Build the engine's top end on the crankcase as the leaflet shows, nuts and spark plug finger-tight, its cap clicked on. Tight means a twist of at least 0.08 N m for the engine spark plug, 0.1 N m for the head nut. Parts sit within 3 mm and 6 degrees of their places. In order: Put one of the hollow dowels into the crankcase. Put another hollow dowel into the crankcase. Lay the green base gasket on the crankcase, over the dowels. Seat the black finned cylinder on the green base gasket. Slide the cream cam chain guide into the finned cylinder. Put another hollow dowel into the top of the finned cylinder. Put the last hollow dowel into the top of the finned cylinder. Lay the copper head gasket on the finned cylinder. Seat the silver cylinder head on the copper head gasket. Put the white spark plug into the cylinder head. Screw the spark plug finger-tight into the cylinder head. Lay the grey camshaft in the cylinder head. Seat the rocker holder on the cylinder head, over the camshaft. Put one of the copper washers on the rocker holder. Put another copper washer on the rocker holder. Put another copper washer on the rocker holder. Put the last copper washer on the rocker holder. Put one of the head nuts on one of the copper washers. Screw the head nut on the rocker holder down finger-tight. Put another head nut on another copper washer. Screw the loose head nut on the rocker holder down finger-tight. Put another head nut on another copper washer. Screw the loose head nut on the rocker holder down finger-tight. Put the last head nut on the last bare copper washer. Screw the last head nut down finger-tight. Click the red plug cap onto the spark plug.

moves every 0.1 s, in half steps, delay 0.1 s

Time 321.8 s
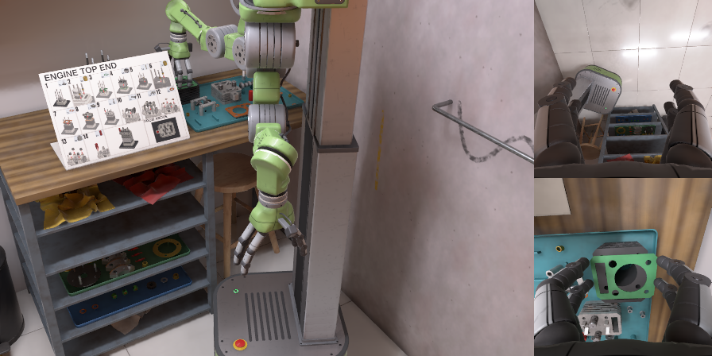C532 R420720765494600496449500586094t518445647i518555646m482556646r482444646e469661704 L507712503500600500412500453126t518574647i518426647m482426647r482574647e503668578

R502478498
R502478498
R500484498
hold
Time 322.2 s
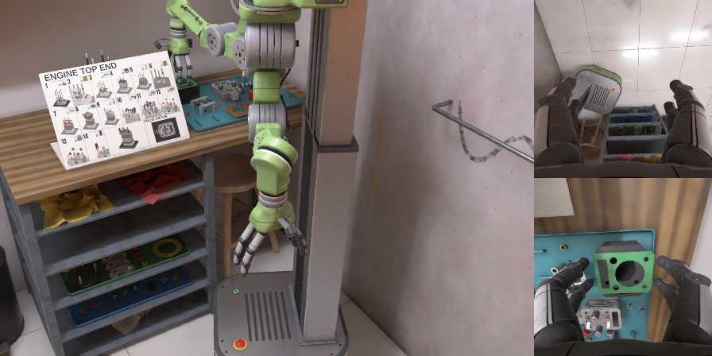C532 R420716765494600496449500586094t518445647i518555646m482556646r482444646e468659704 L507712503500600500412500453126t518574647i518426647m482426647r482574647e503668578

hold
R502498500
hold
R502498498500496500500t500506499i500495500m500494500r500506500
R504498496500488498500
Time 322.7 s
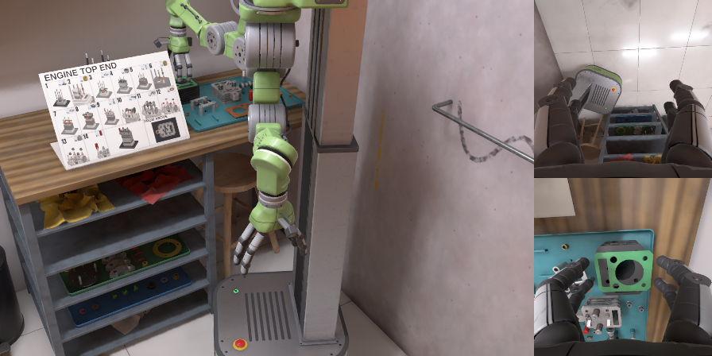C532 R420715765494600496449500586094t518445647i518555646m482556646r482445646e468658705 L507712503500600500412500453126t518574647i518426647m482426647r482574647e503668578

R506496494502478498500i500494500m500494500r500506500
R508496490502468500500t500501500i500494500m500494500r500506500
R511496489502460500500i500495500
R513494489502450500500t500501500
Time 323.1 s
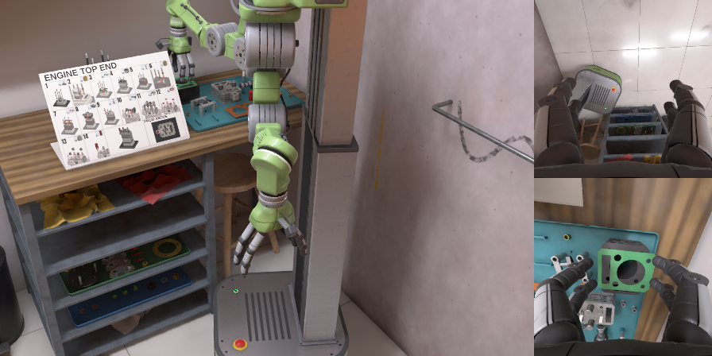C532 R421715763496600496434500575082t518451646i518548646m482548646r482452646e469659704 L507712503500600500412500453126t518574647i518426647m482426647r482574647e503668578

R515496487502442498500t500503500
R519498487502436498500t500501500m500498500
R519500485502432500500t500504500i500492500m500491500r500508500
R519500485502432502500t500501500i500499500m500499500r500501500
